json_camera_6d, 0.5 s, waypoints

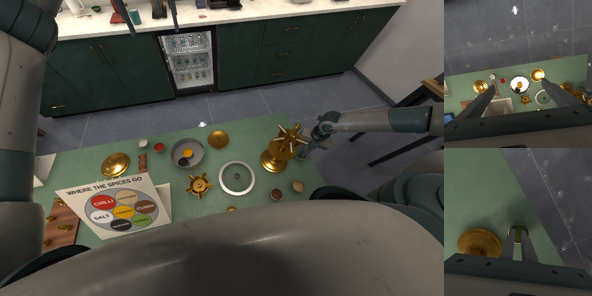R 432 29 811, 0 50 86, 89 39 -23, 16. L -219 -390 484, 0 50 87, 98 -18 11, 128. Base. Head -12 60. Camera 764, 0 -50 -87
{"right": {"position": [0.432, 0.029, 0.811], "rotation": [0.456, -0.769, 0.447, 0.890, 0.393, -0.231], "gripper": 0.016}, "left": {"position": [-0.219, -0.390, 0.484], "rotation": [-0.210, -0.847, 0.489, 0.978, -0.182, 0.106], "gripper": 0.128}, "base": [0.000, 0.000, 0.000], "head": [-0.211, 1.045]}

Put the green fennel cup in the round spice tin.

{"right": {"position": [0.432, 0.034, 0.818], "rotation": [0.457, -0.772, 0.442, 0.890, 0.396, -0.228], "gripper": 0.033}, "left": {"position": [-0.219, -0.390, 0.483], "rotation": [-0.210, -0.846, 0.490, 0.978, -0.181, 0.106], "gripper": 0.128}, "base": [0.000, 0.000, 0.000], "head": [-0.211, 1.044]}
